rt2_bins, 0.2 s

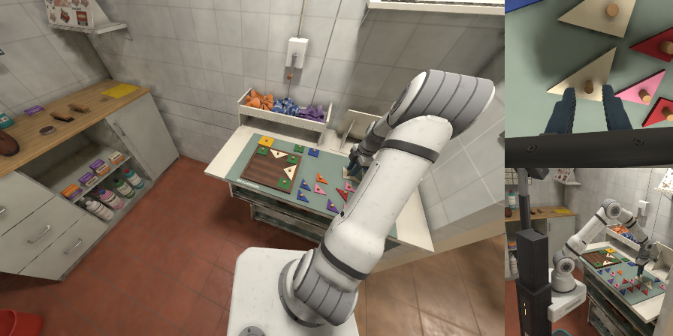R 534 -270 54, 0 0 -100, -100 -3 0, 29. Base. Camera 0 156 662, 64 5 -76, 8 -100 0

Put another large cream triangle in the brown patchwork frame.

0 128 128 118 128 128 128 187 128 128 128
